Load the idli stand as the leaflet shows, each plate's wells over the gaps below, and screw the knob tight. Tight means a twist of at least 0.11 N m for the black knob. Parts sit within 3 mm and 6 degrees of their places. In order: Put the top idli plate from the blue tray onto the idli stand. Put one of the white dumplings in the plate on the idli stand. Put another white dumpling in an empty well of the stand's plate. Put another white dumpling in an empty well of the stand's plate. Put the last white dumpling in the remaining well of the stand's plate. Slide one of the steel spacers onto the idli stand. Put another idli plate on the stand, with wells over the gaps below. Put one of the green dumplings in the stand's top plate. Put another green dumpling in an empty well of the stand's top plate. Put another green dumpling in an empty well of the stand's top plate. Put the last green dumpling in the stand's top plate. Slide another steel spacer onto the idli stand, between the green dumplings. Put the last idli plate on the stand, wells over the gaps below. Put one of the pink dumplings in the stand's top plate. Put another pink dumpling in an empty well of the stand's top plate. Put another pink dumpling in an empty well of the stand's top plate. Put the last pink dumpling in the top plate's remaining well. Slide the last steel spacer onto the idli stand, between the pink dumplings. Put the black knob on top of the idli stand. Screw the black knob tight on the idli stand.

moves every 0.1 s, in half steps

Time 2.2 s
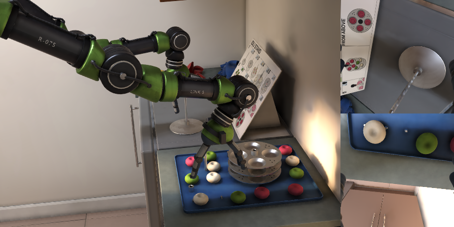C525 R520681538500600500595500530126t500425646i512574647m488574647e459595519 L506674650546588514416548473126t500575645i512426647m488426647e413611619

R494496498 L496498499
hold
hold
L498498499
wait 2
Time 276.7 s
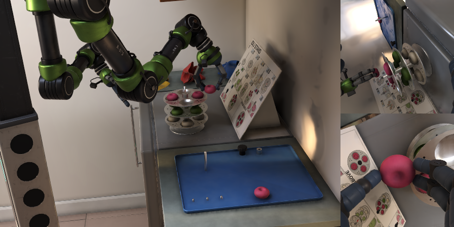C525 R522665660501600499402501519037t500472645i512527647m488526647e463634591 L437682691558535426509587548126t500575645i512426647m488426647e386650639

R432478606502492501500
R435480601
R441486591500494500500
R444496578500494500500
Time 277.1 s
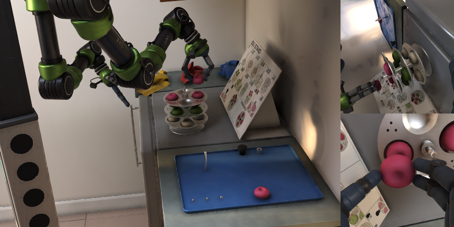C525 R512662676500600500401500515037t500472645i512527647m488526647e461627602 L437682691558535426509587548126t500575645i512426647m488426647e386650639

R449512563502492501500
R452526546502492501500
R456538532502492501500
R458544519500492500500
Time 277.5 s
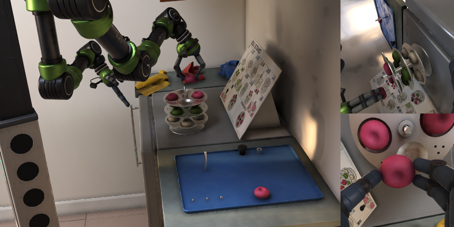C525 R504666685500600499401500511037t500472645i512527647m488526647e458624607 L437682691558535426509587548126t500575645i512426647m488426647e386650639

R468546511
R476544505
R486538501502498501500
R491530499
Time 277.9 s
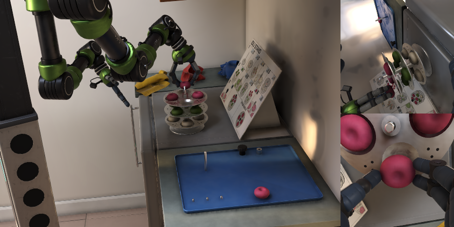C525 R500673687500600499400500509037t500472645i512527647m488526647e456624607 L437682691558535426509587548126t500575645i512426647m488426647e386650639

hold
hold
R499502497
hold
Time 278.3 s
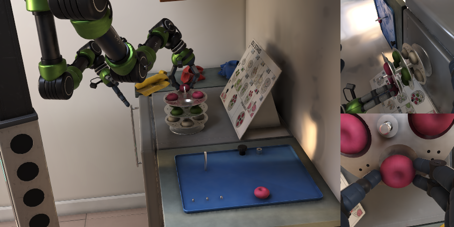C525 R500675687500600500400500508037t500472645i512527647m488526647e456625606 L437682691558535426509587548126t500575645i512426647m488426647e386650639

hold
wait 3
R499498495
hold
hold
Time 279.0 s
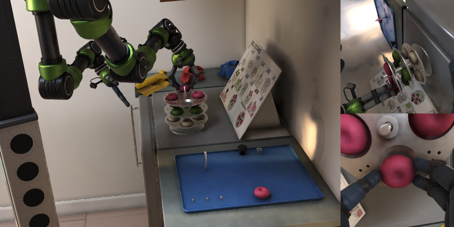C525 R500675687500600500400500508037t500472645i512527647m488526647e456625606 L437682691558535426509587548126t500575645i512426647m488426647e386650639

R500496496
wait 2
R499498497
hold
R498500496
R496504495
R495508492
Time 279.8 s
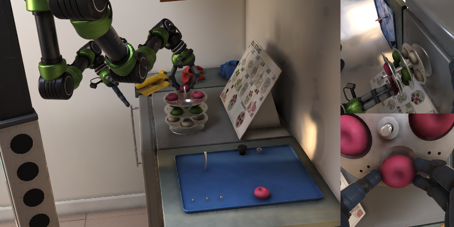C525 R500675687500600500400500508037t500472645i512527647m488526647e456625606 L437682691558535426509587548126t500575645i512426647m488426647e386650639

R496510491
R496510491
R497508493m500497499
hold
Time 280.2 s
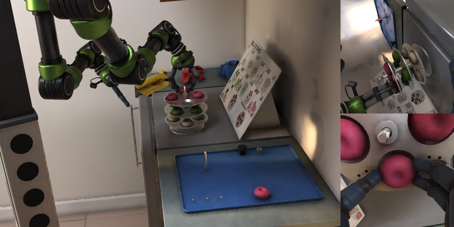C525 R499677686500600500400500508037t500472645i512527647m488526647e456626605 L437682691558535426509587548126t500575645i512426647m488426647e386650639

hold
R499500497
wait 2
Rt500501500i500499500m500499500
Rt500501500i500500501m500500501
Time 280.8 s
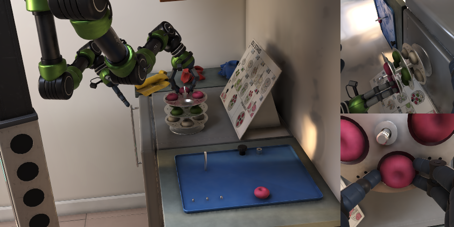C525 R499678686500600500400500508038t500472645i512527647m488526646e456626605 L437682691558535426509587548126t500575645i512426647m488426647e386650639

Rt500498500i500502500m500502500
Rt500497500i500503500m500503500
Rt500496500i500504499m500504499
Rt500495500i500505500m500507500
